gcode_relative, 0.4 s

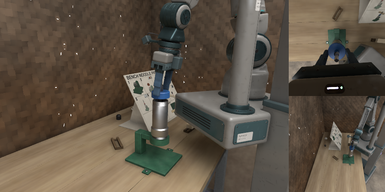R 77 315 259, 13 11 -99, 66 -75 0, 58. Base. Camera -492 561 390, 92 -30 -24, -31 -95 0

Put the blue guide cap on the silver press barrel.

G91 G1 X0.0 Y0.3 Z-8.0 A0.0 B0.0 C0.0 S48.0
